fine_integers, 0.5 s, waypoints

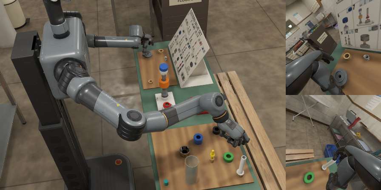R 686 -387 180, 0 0 -100, 68 -73 -1, 25, tips 17 18 108, 27 75 109, 6 44 74, -13 40 66. L 448 501 58, 0 0 -100, -52 -86 0, 96, tips 17 13 122, 29 -106 123, 6 -107 124, -13 -41 67. Base. Camera 283 -1166 1310, 4 71 -70, 99 -14 -8
68609,-38659,18009,-29201,-11477,54,2532,1723,1783,10797,2657,7530,10918,560,4400,7438,-1311,4023,6650,44850,50055,5760,-30256,8422,14,9600,1662,1284,12186,2905,-10591,12342,560,-10732,12439,-1313,-4050,6654,0,0,0

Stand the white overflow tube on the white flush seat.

71890,-44380,17361,-29638,-10405,33,2558,1712,1764,10816,2640,7601,10933,560,4401,7448,-1326,4076,6577,44850,50060,5754,-30258,8422,19,9600,1655,1310,12206,2890,-10614,12334,560,-10754,12436,-1315,-4050,6664,1,-1,2
